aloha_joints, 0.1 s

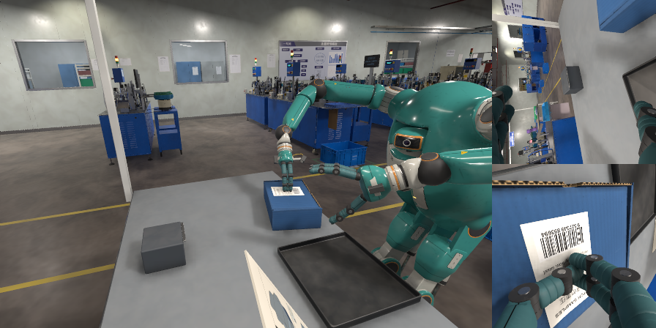R joints 110 48 -117 81 -18 30 105, 566 -34 889, 9 64 -76, 11 75 65, 0, tips 0 2 143, 12 3 147, -12 3 147. L joints 49 94 -49 125 15 -21 78, 549 272 1006, 84 -39 -38, -34 16 -93, 126, tips 0 75 146, 12 -74 146, -12 -74 147. Torso joints 459. Base. Camera 806 844 1304, -9 -94 -33, -99 11 -3
[0.863, 1.641, -0.861, 2.181, 0.256, -0.370, 1.364, 1.00, 0.000, 0.075, 0.146, 0.012, -0.074, 0.146, -0.012, -0.074, 0.147, 1.918, 0.834, -2.039, 1.419, -0.318, 0.530, 1.840, 0.00, 0.000, 0.002, 0.143, 0.012, 0.003, 0.147, -0.012, 0.003, 0.147, 0.459, 0.000, 0.000, 0.000]

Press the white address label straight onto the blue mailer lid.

[0.862, 1.641, -0.860, 2.181, 0.255, -0.370, 1.364, 1.00, 0.000, 0.075, 0.146, 0.012, -0.073, 0.146, -0.012, -0.074, 0.147, 1.941, 0.844, -2.048, 1.441, -0.318, 0.532, 1.856, 0.00, 0.000, -0.005, 0.145, 0.012, 0.004, 0.147, -0.012, 0.004, 0.147, 0.460, 0.000, 0.000, 0.000]
